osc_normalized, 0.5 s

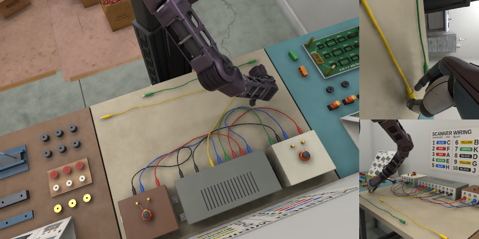R 379 86 17, 14 60 -79, -97 24 1, 8, tips 13 25 104, 13 53 105, 6 37 63, -9 34 55, -18 33 50. Base. Camera 544 -514 965, -28 23 -93, 72 69 -5

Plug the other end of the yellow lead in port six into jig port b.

[-0.004, 0.001, -0.024, 0.000, 0.000, 0.000, 0.80, 0.000, 0.000, 0.000, 0.000, 0.000, 0.000, 0.000, 0.000, 0.000, 0.000, 0.000, 0.000, 0.000, 0.000, 0.000, 0.000, 0.000, 0.000]
